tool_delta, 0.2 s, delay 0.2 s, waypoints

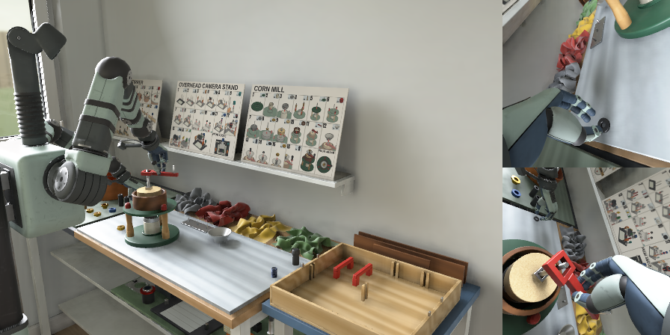R -330 391 1473, 14 99 -1, 18 -1 98, 10, tips 12 28 104, 21 50 105, 6 51 105, -8 36 47. L -497 610 1749, 1 100 0, -100 1 -4, 16, tips 13 -25 105, 20 -54 106, 5 -53 106, -8 -34 56. Base. Camera 657, 0 25 97, 100 1 0

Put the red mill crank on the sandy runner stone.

R502501509500499500490t502521491i498490496m499489495r500499500 L500500500500500500501t500501500i500500500m500500500r500500499 B500500500
